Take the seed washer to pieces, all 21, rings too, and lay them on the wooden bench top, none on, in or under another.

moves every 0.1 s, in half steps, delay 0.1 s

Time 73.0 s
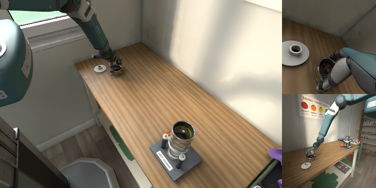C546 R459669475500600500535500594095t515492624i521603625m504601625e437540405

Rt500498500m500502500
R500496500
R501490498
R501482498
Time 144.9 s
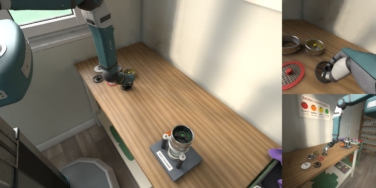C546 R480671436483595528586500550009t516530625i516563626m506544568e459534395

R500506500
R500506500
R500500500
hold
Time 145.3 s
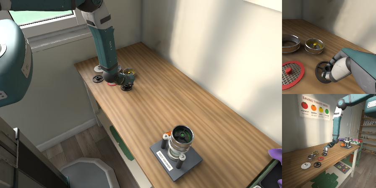C546 R480671435483595528586500550009t516529625i516563626m506544568e459535394

hold
hold
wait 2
Rt500503499i500496499
Rt500501500i500499500
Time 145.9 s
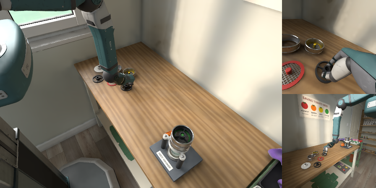C546 R480671435483595528586500550009t516529625i515563626m506544568e459535394

Rt500498500i500502500
Rt500496500i500504500
Rt500495500i500506500
Rm500500502
Ri500502499
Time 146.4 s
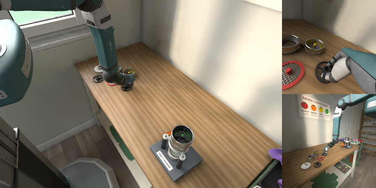C546 R480671435483595528586500550014t516526625i516567626m506544568e459535394

Rt499499499m500500502
Rm500500502
Rt499500499m500500502
Rt500502500m500500502
Ri499499500m500500502
Rm500500502
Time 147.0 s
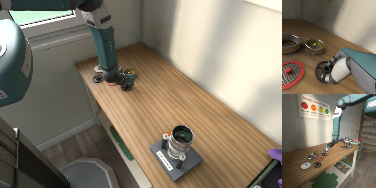C546 R480671435483595528586500550016t515525624i516569625m506544572e459535394

R500496500t500503500i500497500
R500488500t500501500i500499500
R500478500
R499464502t500501500i500499500
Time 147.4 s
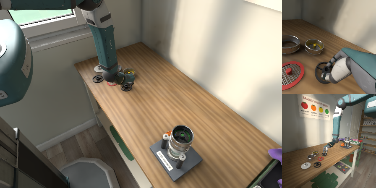C546 R480670435483595528586500550013t515527624i515567625m507544574e459534395

R500456504500500500500t500505499i501495499m500500498
R501454519500498500500t500500501i500500501m500500499
R503460536500496500500t500501500i500499500m500500501
R504474555500494500500t500499500i500501500
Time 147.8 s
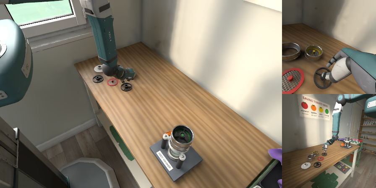C546 R480661438483595528586500551011t515529624i516566625m507543573e459526396

R508490566500494500500i500499500
R508498568500494500500
R507500570500494500500
R506498569500494500500
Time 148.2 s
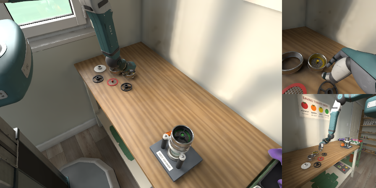C546 R482659451482595527584500555011t515529624i516565626m507543574e456525398

R507500563501494498500
R505508550
R502518533500498500500
R502520517
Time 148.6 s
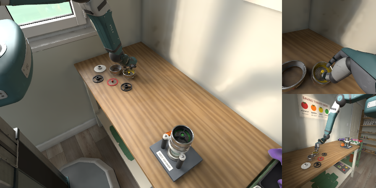C546 R483660463481595526581500558011t515529624i516565626m507543574e453530399

R500518504
hold
R501504498
hold
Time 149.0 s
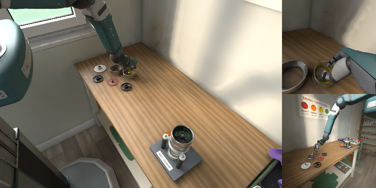C546 R483663464481595526581500558011t515529624i516565626m507543574e452535399

hold
R500500500
R500504500
R500508500
R500510500
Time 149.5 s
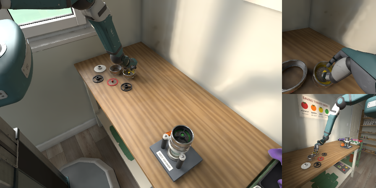C546 R483664464481595526581500558011t515529624i516565626m507543574e452535399

R500510500
R500508500
R500508500
R500510500
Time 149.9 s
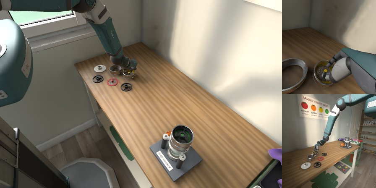C546 R483666464481595526581500558011t515529624i516565626m507543574e452538398

R498510499
R498510499
R500508500
R500504500
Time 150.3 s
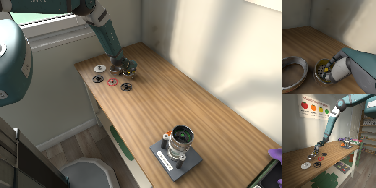C546 R483668464481595526581500558011t515529624i516565626m507543574e452540398

hold
Ri499500500
hold
Rt500504500i500495500
R500500500500500500500
Ri501494500
Rt500503501i501494500
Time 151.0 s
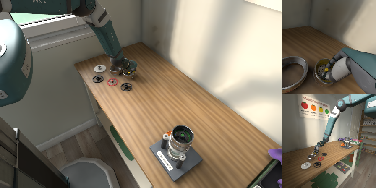C546 R483668464481595526581500558006t515531624i515562626m507543574e452540398

Rt500503501i501494500
Rt500504500i501494500
Rt500502499i500497499
Rt500506498i501493497m500500499
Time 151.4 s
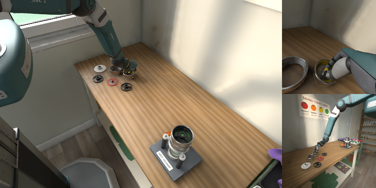C546 R483668465481595526581500558002t515533625i516557627m507544574e452540398

Rt500508498i501492497m500500497
hold
Rm500500497
Rm500500497
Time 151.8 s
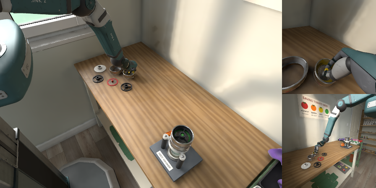C546 R483668464481595526581500558001t515534625i516556626m507544571e452540398

R500498500
R500494500m500500497
R500492500
R499490497m500500497
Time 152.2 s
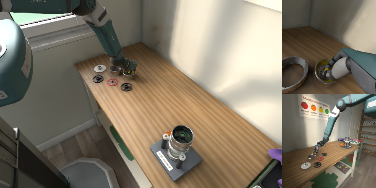C546 R483667465481595526581500558001t515534625i516556626m507544568e452540398

R499492497
R500492500
R500492500t501507498m500501498
R500492500
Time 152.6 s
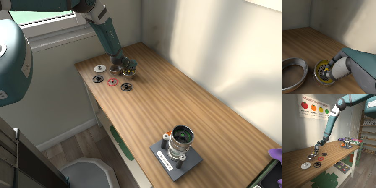C546 R483666464481595526581500558001t515534625i516556626m507544566e452538398

R500494500
hold
hold
R500492500
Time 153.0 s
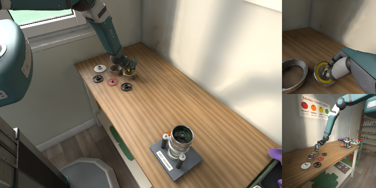C546 R482665464481595526581500558001t515534625i516556626m507545564e452536399

R498482499
R501468498
R506462497
R522470485500504500500
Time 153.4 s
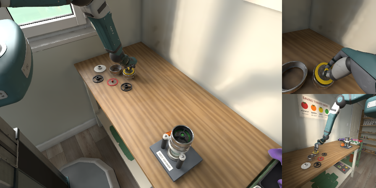C546 R483660464481595527581500558001t515534625i516556626m507545564e452533399

R539484474500508500500
R551492469500512500500
R554498468500512500500
R553502465500512500500
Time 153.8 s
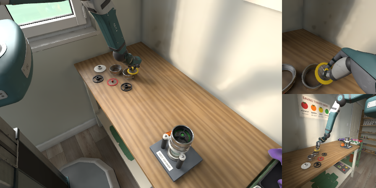C546 R491657459483594528585500553001t515534625i516556626m507545564e456528397

R552504462500512500500
R552502462500512500500
R554504463500512500500
R546518470498510499500
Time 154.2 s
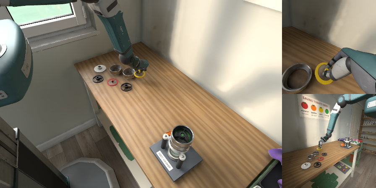C546 R501657452485594529589500546001t515534625i516556626m507545564e462528393

R535532478498506499500
R518538487500504500500
R508538493
R502532496
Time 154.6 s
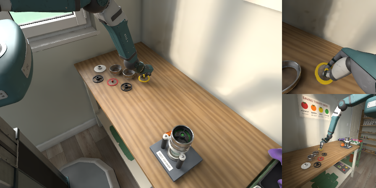C546 R507664448486595529591500542001t515534625i516556626m507545564e465534390

R501522498
R501510498501500498500
hold
hold
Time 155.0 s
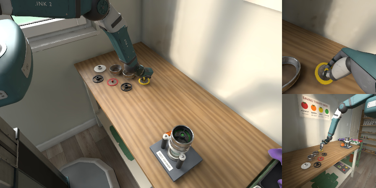C546 R507668448487595530591500542001t515534625i516556626m507545564e464540389

R500500500
hold
R500502500
R500506500
R500506500
R500506500
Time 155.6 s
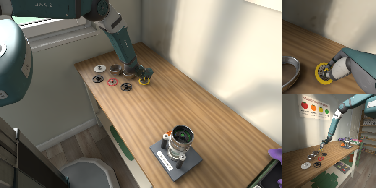C546 R507668448487595530591500542001t515534625i516556626m507545564e464541389

R501506498
R501508498
R500506500
R500506500
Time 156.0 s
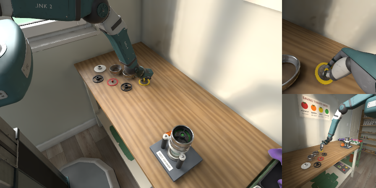C546 R508670448487595530591500542001t515534625i516556626m507545564e464542388

R500506500
R500500500
hold
hold
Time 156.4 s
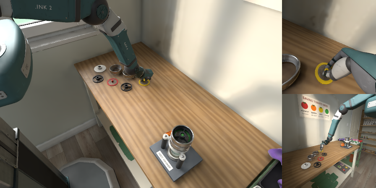C546 R507670448487595530591500542001t515534625i516556626m507545564e464543388

hold
hold
hold
Rt501506498i501494498
Rt500502499i500498499
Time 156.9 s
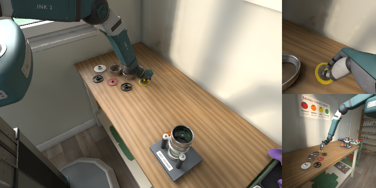C546 R507670448487595530591500542002t515534624i516557626m507545564e464543388

Rt500499500i500501500
Rt500497500i500503500
Rt500495500i499505500
Rt500489500i499512499m500498503
Rt500489500i499509500m500500504
Rt500491500m500500505
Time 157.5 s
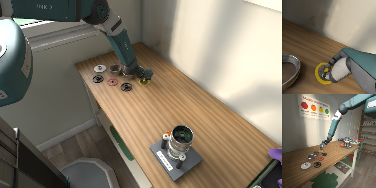C546 R508670448487594530591500542013t515526624i515565625m507544566e464543388

Rt500495500i500501500m500500503
Rt500499500
Rt500503500m499500502
hold
Rt500504500m500500502
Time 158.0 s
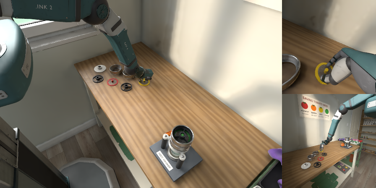C546 R507670448487595530591500542019t515522624i515568625m506544570e464543388

R500498500t500504500i500499500m500500504
R500488500i501496499m500500503
R502472501t500506499i501492499m500500498
R501456498t500501500i499500500m500500501
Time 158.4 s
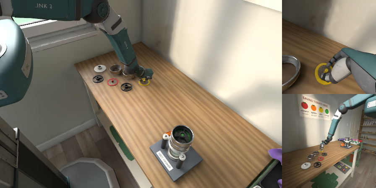C546 R508669448487594530591500542014t516526624i516566625m506544574e464542388

R502444492
R512440470499506502500m500500502
R526442444499510502500i500501500
R535450428499514502500
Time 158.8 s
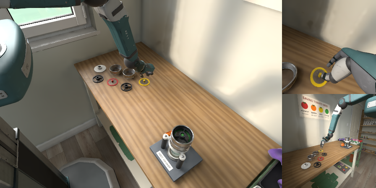C546 R509657444487594530592500539013t515527624i515567625m506543574e467530389

R539454423500516500500
R538458423500516500500
R536458422500516500500
R534460421500516500500
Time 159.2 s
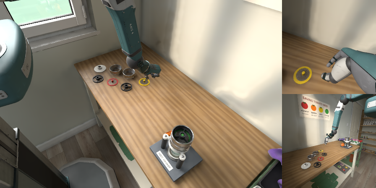C546 R517648428491594532596500529013t515527624i515567625m506543574e473517383

R535460419499516502500
R537460420499516502500
R538460418500516500500
R538460418500518500500
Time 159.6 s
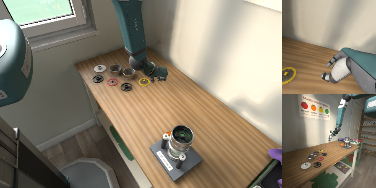C546 R524639412495594533599500517013t515527624i515567625m506543574e479507374

R538458418500518500500
R539460419497518501500
R540462417497518501500
R539464416500518500500
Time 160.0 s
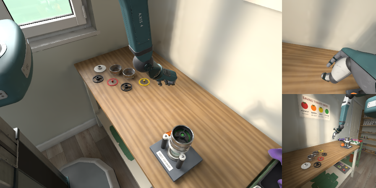C546 R532631395498594533600500504013t515527624i515567625m506543574e482498364

R532464415500518500500
R525470411500518500500
R518478408500518500500
R513486405500518500500
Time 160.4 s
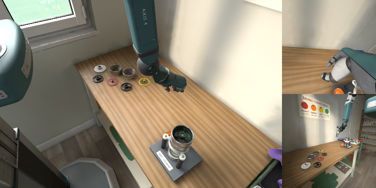C546 R538624378503594533600500491013t515527624i515567625m506543574e485491353

R508490402500520500500
R504492400499520502500
R503492399499520502500
R503492399498520499500
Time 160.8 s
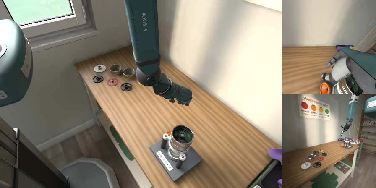C546 R539622355508595532597501475013t515527624i515567625m506543574e487487339

R503494399498520499500
R504494400500522500500
R503494402500522500500
R502508421500516500500
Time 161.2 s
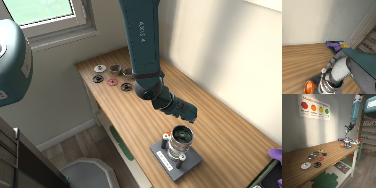C546 R540620338512594531593500462013t515527624i515567625m506543574e487486330

R500524445500510500500
R499532472
R499528490500502500500
R499518497
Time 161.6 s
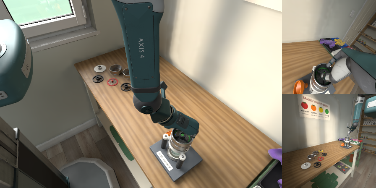C546 R540625329514595529590500456013t515527624i515567625m506543574e488489323

hold
hold
hold
R498502499
R498506499
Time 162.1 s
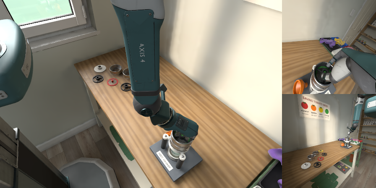C546 R540626328514594529590500456013t515527624i515567625m506543574e489491323

R497508501
R497508501
R497508501
R498508499
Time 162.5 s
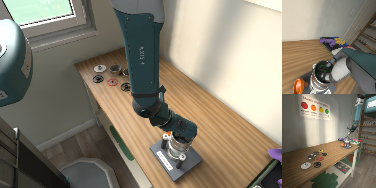C546 R539628328514595529590500456013t515527624i515567625m506543574e490492323

R498508499
R500508500
R500508500
R500510500
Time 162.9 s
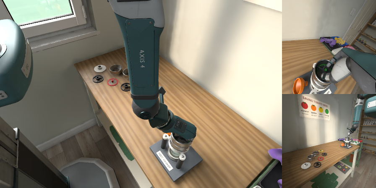C546 R539630328514594529590500456013t515527624i515567625m506543574e490494323

R500508500
hold
hold
Rt500505500i500496500
hold
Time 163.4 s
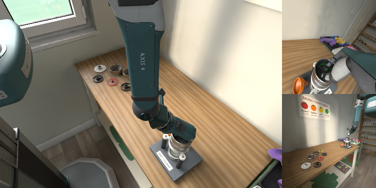C546 R539631328514594529590500456013t515527624i515567625m506543574e491495323

Rt500505500i500501500
Rt500501500i500499500
Rt500504499i501494499m500500499
Rt500507498i501489498m500500497
Rt500508497i501490497
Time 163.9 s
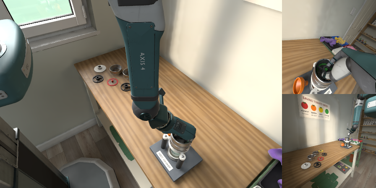C546 R539631328514594529590500456009t516531625i515565626m506543574e490495323

Rt500509497i501490497m500500497
Rm500500497
Rt501510498m500500497
Rm500500497
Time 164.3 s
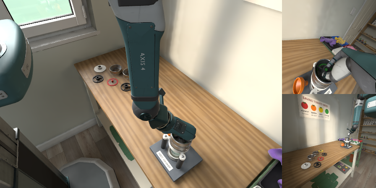C546 R539631328514594529590500456008t515531624i515563625m506544570e490495323

hold
R500498500m500500497
R500494500
R500492500m500500497
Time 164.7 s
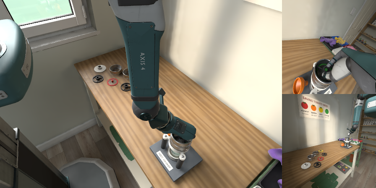C546 R539631328514595529590500456008t515531624i515563625m507544566e490495323

R500490500
R500490500
R502492501m500501499
R500492500
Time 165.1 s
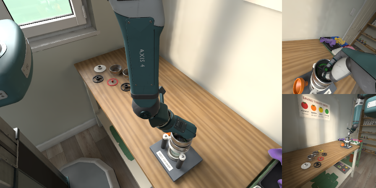C546 R539629328514594529590500456008t515531624i515563625m507544564e490494323

R500492500
hold
hold
hold
hold
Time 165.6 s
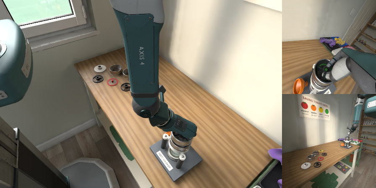C546 R539628328514594529590500456008t515531624i515563625m507545563e490492323

R499504502
R500508500
R500510500
R500508500
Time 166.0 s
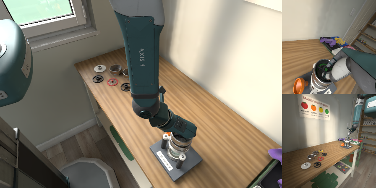C546 R539629328514594529590500456008t515531624i515563625m507545563e490493323

R498508499
R498510499
R498512499
R500498500
